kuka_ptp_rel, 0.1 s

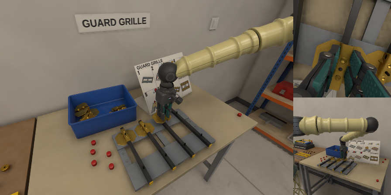R joints 86 94 70 118 78 68 64, 481 -578 87, 0 0 -100, 61 79 0, 20. Torso joints 750. Base. Camera 374 -73 555, 30 -75 -58, -92 -38 1

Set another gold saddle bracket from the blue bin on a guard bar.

PTP_REL {A1 -0.18, A2 -0.13, A3 -0.35, A4 -0.11, A5 -0.28, A6 -0.51, A7 0.14}
GRIP(0.0)
